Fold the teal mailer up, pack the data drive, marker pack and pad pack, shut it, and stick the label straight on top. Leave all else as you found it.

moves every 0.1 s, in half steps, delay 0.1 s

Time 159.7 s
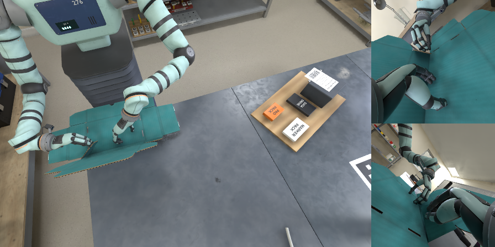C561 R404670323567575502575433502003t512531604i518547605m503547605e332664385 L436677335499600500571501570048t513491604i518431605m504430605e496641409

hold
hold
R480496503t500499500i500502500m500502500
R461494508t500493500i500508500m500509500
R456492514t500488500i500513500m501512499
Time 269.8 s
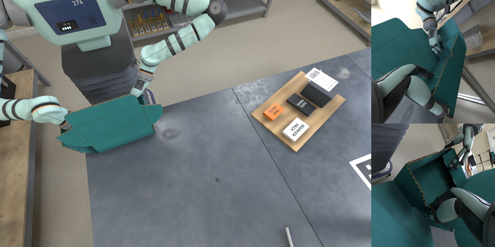C561 R407671330491595469592519533000t513532604i518542605m505542604e321635348 L446668366483596478534526590078t513504603i518414605m503412605e524605424

L503498503503512495500e498458476
L505500503503514497500m500503501e496460478
L505500503503514497500
L505498503503514497500t500501501e496468485
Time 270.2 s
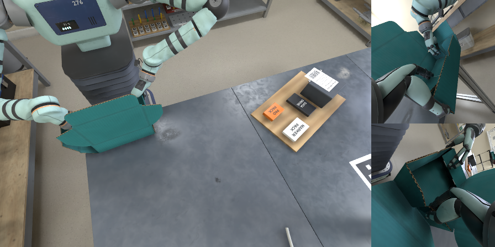C561 R407671330491595470592519533000t513532604i518542605m505542604e321635348 L447668367484597481543524587078t513504603i518414605m503412605e524596420

L504498501503514495500t500503502
L504500501503512495500t500504501
L504500499503510497500t500503500
L503500497t500502500
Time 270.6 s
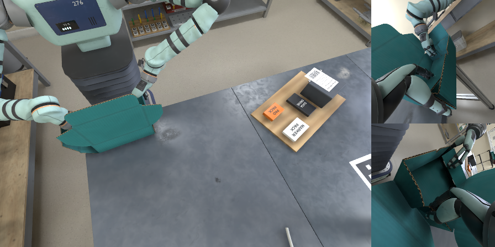C561 R407671330491595470592519533000t513532604i518542605m505542604e321635348 L448668367485598484551522583081t513507604i518414605m503412605e524590417

L503500495504498499500
L504500493504492499500
L503500489503492497500m499503500
L503500487504492499500
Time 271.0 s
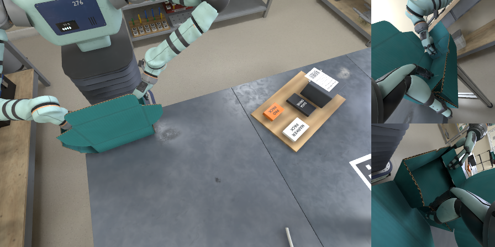C561 R407671330491595470592519533000t513532604i518542605m505542604e321635348 L449668366486598486551519584081t512509604i518414605m504413606e523587415

L505500486504492499500
L504500491504494499500e487482476
L501498496
hold
